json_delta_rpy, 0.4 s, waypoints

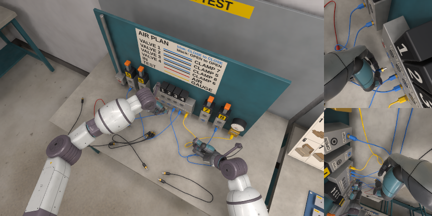R 828 -26 943, 21 98 -3, 0 -3 -100, 8, tips 24 38 133, 26 79 136, 9 54 93. L 929 198 870, 24 -65 -72, -1 -75 67, 0, tips 25 -43 133, 28 -69 136, 9 -56 79. Base. Camera 469 -84 1949, 40 25 -88, 49 -87 -3

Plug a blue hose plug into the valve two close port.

{"right": {"position": {"x": 0.1, "y": -0.3, "z": -0.1}, "thumb": {"thumb_x": -0.5, "thumb_y": -0.7, "thumb_z": 0.0}, "index": {"index_x": 0.2, "index_y": -0.2, "index_z": 0.3}, "middle": {"middle_x": 0.0, "middle_y": 0.0, "middle_z": -0.8}}, "left": {"position": {"x": 15.0, "y": -0.3, "z": 1.3}, "rotation": {"roll": -0.2, "pitch": 2.5, "yaw": 1.5}, "thumb": {"thumb_x": 0.6, "thumb_y": -10.2, "thumb_z": -4.8}, "index": {"index_x": 1.3, "index_y": 10.9, "index_z": -6.2}, "middle": {"middle_x": 0.0, "middle_y": 0.0, "middle_z": -0.1}}, "base": {"forward": -0.1, "left": 0.1, "turn_left": 0.0}}
